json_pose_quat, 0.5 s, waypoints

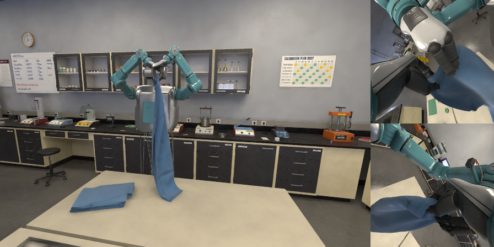R 345 123 862, 25 13 -96, -21 98 8, 1, tips 15 36 125, 22 52 126, 5 53 127. L 405 135 863, 14 -5 -99, -20 98 -8, 1, tips 14 -34 124, 23 -49 125, 8 -51 127. Base. Camera 1595 531 778, -97 -16 -18, -16 99 1
{"right": {"position": [0.345, 0.123, 0.862], "rotation": [0.134, -0.098, 0.985, 0.053], "gripper": 0.001, "thumb": [0.015, 0.036, 0.125], "index": [0.022, 0.052, 0.126], "middle": [0.005, 0.053, 0.127]}, "left": {"position": [0.405, 0.135, 0.863], "rotation": [0.066, -0.105, 0.992, -0.033], "gripper": 0.001, "thumb": [0.014, -0.034, 0.124], "index": [0.023, -0.049, 0.125], "middle": [0.008, -0.051, 0.127]}, "base": [0.000, 0.000, 0.000]}

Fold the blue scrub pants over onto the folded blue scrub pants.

{"right": {"position": [0.348, 0.105, 0.890], "rotation": [0.131, -0.142, 0.979, 0.059], "gripper": 0.000, "thumb": [0.019, 0.069, 0.111], "index": [0.019, 0.031, 0.116], "middle": [0.005, 0.040, 0.120]}, "left": {"position": [0.408, 0.124, 0.890], "rotation": [0.071, -0.150, 0.986, -0.029], "gripper": 0.000, "thumb": [0.018, -0.063, 0.112], "index": [0.018, -0.029, 0.116], "middle": [0.005, -0.039, 0.120]}}
